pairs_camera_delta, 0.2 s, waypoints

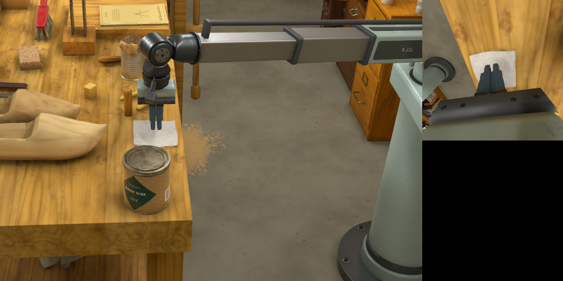R -144 -45 1844, -5 82 57, -99 2 -11, 5. Camera 1074, 5 -82 -57

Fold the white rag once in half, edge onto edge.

position x=-5 y=-46 z=-4 rotation rx=-0.1 ry=+0.1 rz=+0.0 grip=+23
